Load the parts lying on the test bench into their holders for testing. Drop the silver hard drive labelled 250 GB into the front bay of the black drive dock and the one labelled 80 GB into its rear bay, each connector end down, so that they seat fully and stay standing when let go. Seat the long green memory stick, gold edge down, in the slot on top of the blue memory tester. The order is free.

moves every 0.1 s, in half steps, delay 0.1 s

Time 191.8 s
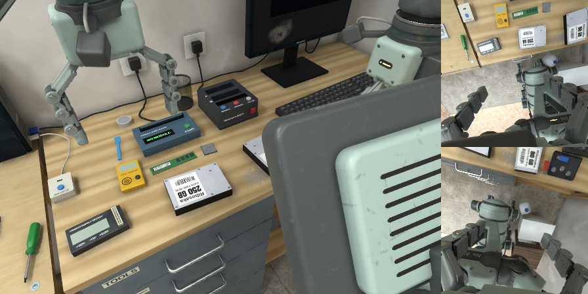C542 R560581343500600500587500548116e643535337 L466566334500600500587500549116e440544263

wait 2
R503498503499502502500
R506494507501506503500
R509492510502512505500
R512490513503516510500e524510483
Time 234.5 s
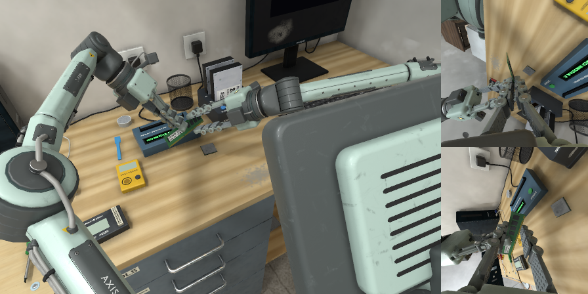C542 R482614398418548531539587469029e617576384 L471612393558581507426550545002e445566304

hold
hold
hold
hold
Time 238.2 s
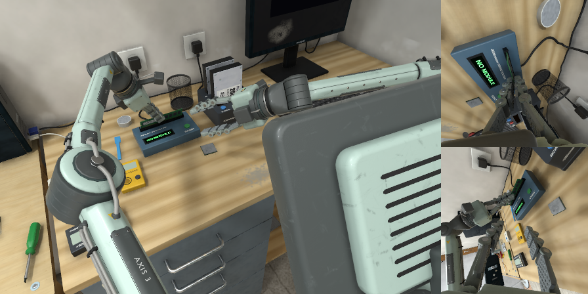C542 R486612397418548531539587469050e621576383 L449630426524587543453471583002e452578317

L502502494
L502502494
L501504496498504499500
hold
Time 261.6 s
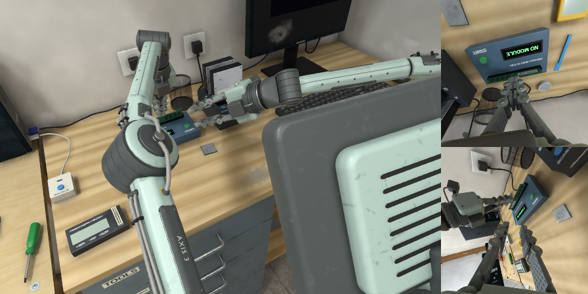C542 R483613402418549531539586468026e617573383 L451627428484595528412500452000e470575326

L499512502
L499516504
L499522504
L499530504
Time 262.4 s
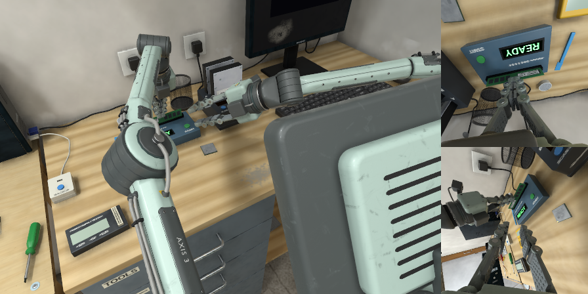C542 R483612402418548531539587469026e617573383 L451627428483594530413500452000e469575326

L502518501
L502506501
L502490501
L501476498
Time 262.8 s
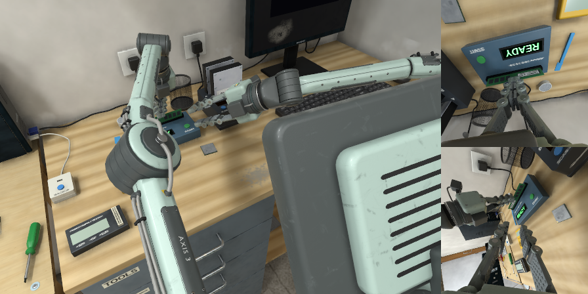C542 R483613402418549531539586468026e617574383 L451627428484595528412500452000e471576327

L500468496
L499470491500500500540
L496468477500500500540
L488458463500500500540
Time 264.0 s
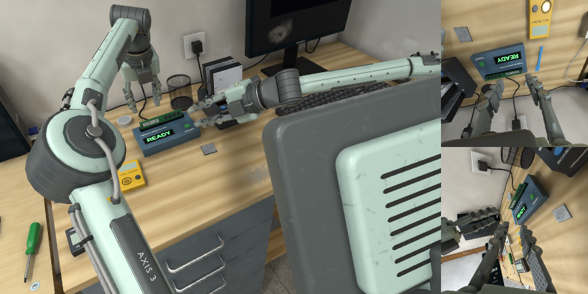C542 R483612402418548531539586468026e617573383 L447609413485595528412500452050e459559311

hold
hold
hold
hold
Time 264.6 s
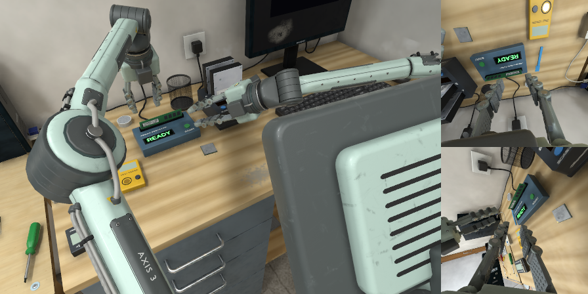C542 R483612402418548531539586468026e617573383 L447609413485595528412500452050e459559311

done
